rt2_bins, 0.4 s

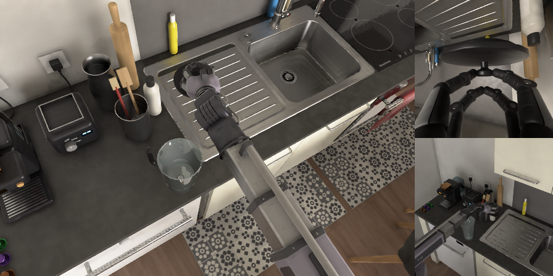R 598 -694 300, 37 -83 -42, 91 41 0, 25, tips 18 -18 146, 18 22 146, -18 5 145, -18 -5 145. Camera 471 -113 999, 5 -46 -89, -97 -24 7

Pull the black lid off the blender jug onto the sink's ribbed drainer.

0 132 70 128 128 128 145 235 128 128 128 128 128 128 128 128 128 128 128 128
